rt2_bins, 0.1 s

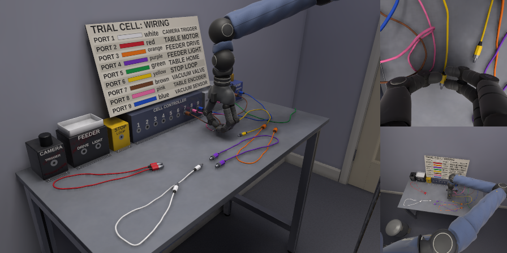R 600 -461 24, 1 -1 -100, -92 40 -2, 4, tips 0 -14 159, 15 11 160, -15 12 160. Camera 330 552 505, 33 -85 -41, -93 -36 0

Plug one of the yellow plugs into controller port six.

0 135 128 136 126 124 103 255 128 129 127 128 127 128 128 128 128
